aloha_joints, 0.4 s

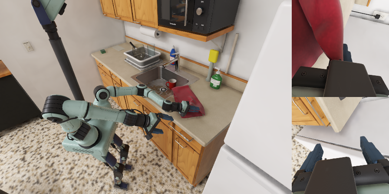R joints 17 7 27 122 -142 2 23, 477 -109 1070, 74 34 -57, 52 24 82, 94. L joints 36 89 83 86 6 -61 -15, 686 160 939, 95 16 -27, 26 4 96, 8. Torso joints 337. Camera 510 -637 1706, -18 76 -63, 98 15 -10
[0.634, 1.559, 1.441, 1.496, 0.100, -1.072, -0.262, 0.08, 0.301, 0.126, 0.470, 2.134, -2.471, 0.036, 0.404, 1.00, 0.337]

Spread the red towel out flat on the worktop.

[0.667, 1.556, 1.456, 1.620, 0.227, -1.196, -0.314, 0.00, 0.265, 0.124, 0.433, 2.126, -2.459, 0.029, 0.394, 1.00, 0.336]
